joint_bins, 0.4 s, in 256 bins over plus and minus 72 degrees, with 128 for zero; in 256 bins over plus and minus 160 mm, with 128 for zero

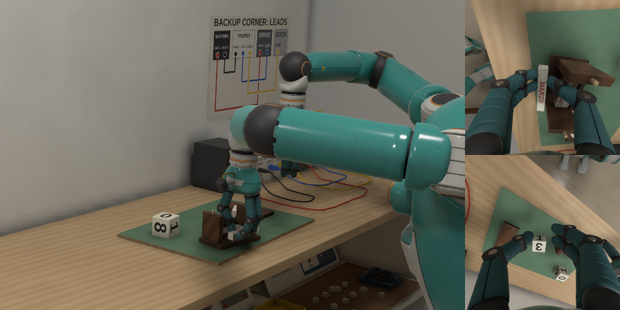R joints 105 91 -66 122 -75 91 135, 419 -277 160, 0 0 -100, -20 98 0, 27, tips 0 -23 145, 12 22 146, -12 22 147. L joints 118 21 -85 74 -85 79 50, 500 -110 51, 4 -3 -100, 88 -47 5, 10, tips 0 14 145, 12 -13 147, -12 -13 146. Torso joints 404. Camera 208 1465 564, 19 -96 -21, -98 -20 5

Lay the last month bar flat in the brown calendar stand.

128 128 128 128 128 128 128 55 128 128 128 128 128 128 128 128 128 128 128 128 127 128 128 128 0 128 128 128 128 128 128 128 128 128 128
